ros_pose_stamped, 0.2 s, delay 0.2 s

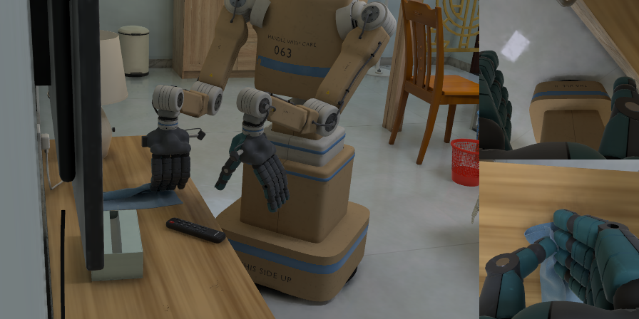R 597 -199 500, -1 0 -100, 67 74 -1, 0, tips 0 -18 179, 43 3 183, 14 3 183, -14 3 183, -43 3 183. L 576 69 535, -5 0 -100, 0 -100 0, 156, tips 0 97 180, 43 -93 183, 14 -93 183, -14 -93 183, -43 -93 183. Camera 2082 771 1268, -84 -41 -36, -46 89 6
right_pose: {position: {x: 0.5965, y: -0.1989, z: 0.4999}, orientation: {x: -0.362, y: -0.932, z: 0.003, w: 0.005}}
right_gripper: {position: 0.0000}
right_thumb: {thumb_x: 0.0000, thumb_y: -0.0179, thumb_z: 0.1794}
right_index: {index_x: 0.0427, index_y: 0.0030, index_z: 0.1830}
right_middle: {middle_x: 0.0142, middle_y: 0.0030, middle_z: 0.1830}
right_ring: {ring_x: -0.0142, ring_y: 0.0030, ring_z: 0.1830}
right_little: {little_x: -0.0427, little_y: 0.0029, little_z: 0.1830}
left_pose: {position: {x: 0.5757, y: 0.0692, z: 0.5347}, orientation: {x: 1.000, y: 0.001, z: -0.026, w: 0.001}}
left_gripper: {position: 0.1564}
left_thumb: {thumb_x: 0.0000, thumb_y: 0.0966, thumb_z: 0.1802}
left_index: {index_x: 0.0427, index_y: -0.0934, index_z: 0.1834}
left_middle: {middle_x: 0.0142, middle_y: -0.0934, middle_z: 0.1834}
left_ring: {ring_x: -0.0142, ring_y: -0.0934, ring_z: 0.1834}
left_little: {little_x: -0.0427, little_y: -0.0934, little_z: 0.1834}

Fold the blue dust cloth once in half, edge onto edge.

right_pose: {position: {x: 0.6064, y: -0.1879, z: 0.4999}, orientation: {x: -0.362, y: -0.932, z: 0.003, w: 0.005}}
right_thumb: {thumb_x: 0.0000, thumb_y: -0.0002, thumb_z: 0.1719}
right_index: {index_x: 0.0427, index_y: -0.0042, index_z: 0.1796}
right_middle: {middle_x: 0.0142, middle_y: -0.0042, middle_z: 0.1796}
right_ring: {ring_x: -0.0142, ring_y: -0.0042, ring_z: 0.1796}
right_little: {little_x: -0.0427, little_y: -0.0042, little_z: 0.1796}
left_pose: {position: {x: 0.5758, y: 0.0690, z: 0.5347}, orientation: {x: 1.000, y: 0.001, z: -0.026, w: 0.001}}
